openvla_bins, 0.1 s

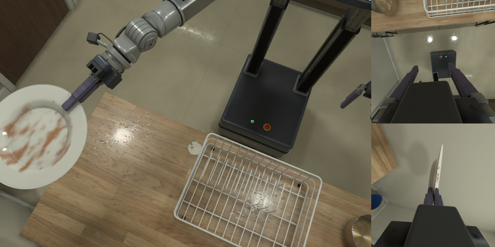R -274 -41 710, -71 70 1, -19 -18 -97, 3. L 520 -40 903, -1 35 94, -92 -38 14, 80. Camera 2047, 1 -36 -93

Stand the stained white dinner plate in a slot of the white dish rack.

128 128 128 128 128 128 1 128 128 128 128 128 128 255
